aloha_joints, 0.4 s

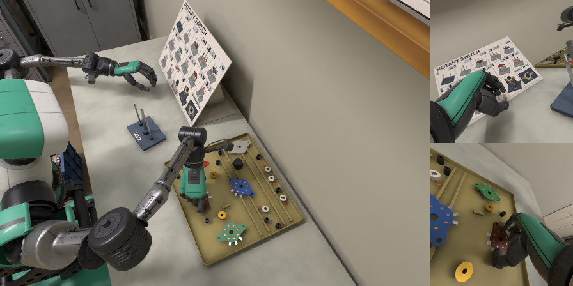R joints 152 34 -125 91 107 -113 159, 560 -255 5, 0 -1 -100, -42 -91 1, 31, tips 16 16 110, 16 78 111, 6 45 64, -10 43 56, -22 42 51. L joints 112 97 -79 134 74 -20 35, 569 224 78, 50 -43 -75, -75 22 -63, 20, tips 15 -30 124, 21 -64 125, 4 -65 125, -12 -65 122, -27 -67 109. Torso joints 53. Base. Camera 432 -577 806, 27 51 -82, 89 -45 2
[1.954, 1.698, -1.377, 2.331, 1.294, -0.347, 0.609, 0.20, 0.015, -0.030, 0.124, 0.021, -0.064, 0.125, 0.004, -0.065, 0.125, -0.012, -0.065, 0.122, -0.027, -0.067, 0.109, 2.644, 0.589, -2.190, 1.596, 1.868, -1.978, 2.767, 0.32, 0.016, 0.016, 0.110, 0.016, 0.078, 0.111, 0.006, 0.045, 0.064, -0.010, 0.043, 0.056, -0.022, 0.042, 0.051, 0.053, 0.000, 0.000, 0.000]

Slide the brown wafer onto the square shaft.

[1.955, 1.698, -1.377, 2.331, 1.295, -0.347, 0.609, 0.21, 0.015, -0.029, 0.124, 0.021, -0.064, 0.125, 0.004, -0.064, 0.125, -0.012, -0.065, 0.122, -0.027, -0.067, 0.109, 2.653, 0.589, -2.184, 1.587, 1.869, -1.992, 2.756, 0.16, 0.015, 0.020, 0.109, 0.016, 0.074, 0.110, 0.006, 0.045, 0.063, -0.010, 0.043, 0.056, -0.021, 0.042, 0.051, 0.053, 0.000, 0.000, 0.000]
